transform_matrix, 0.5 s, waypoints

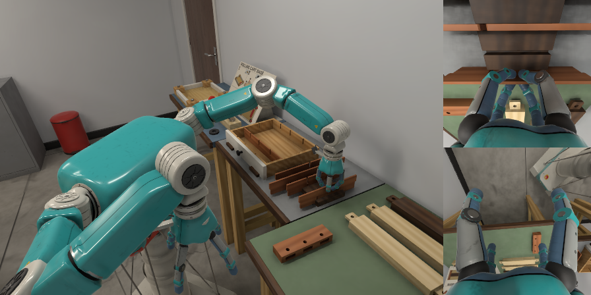R 428 -247 249, 0 0 -100, 0 100 0, 126, tips 0 -73 123, 72 0 123, 0 72 123, -72 0 123. L 588 312 54, 0 0 -100, -10 100 0, 11, tips 0 12 124, 12 0 124, 0 -12 124, -13 0 124. Base. Camera 679 -535 710, -45 74 -50, 88 47 -10
right matrix: -1.000 0.000 -0.002 0.428 0.000 1.000 0.000 -0.247 0.002 0.000 -1.000 0.249; gripper: 0.126; thumb: 0.000 -0.073 0.123; index: 0.072 0.000 0.123; middle: 0.000 0.072 0.123; ring: -0.072 0.000 0.123
left matrix: -0.995 -0.097 -0.002 0.588 -0.097 0.995 0.000 0.312 0.002 0.000 -1.000 0.054; gripper: 0.011; thumb: 0.000 0.012 0.124; index: 0.012 0.000 0.124; middle: 0.000 -0.012 0.124; ring: -0.013 0.000 0.124
base: 0.000 0.000 0.000

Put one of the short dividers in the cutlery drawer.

right matrix: -1.000 0.000 -0.001 0.428 0.000 1.000 0.000 -0.247 0.001 0.000 -1.000 0.249
left matrix: -0.995 -0.097 -0.003 0.588 -0.097 0.995 0.000 0.312 0.003 0.000 -1.000 0.092; gripper: 0.000; thumb: 0.000 -0.022 0.096; index: -0.029 0.000 0.082; middle: 0.000 0.029 0.081; ring: 0.031 0.000 0.080
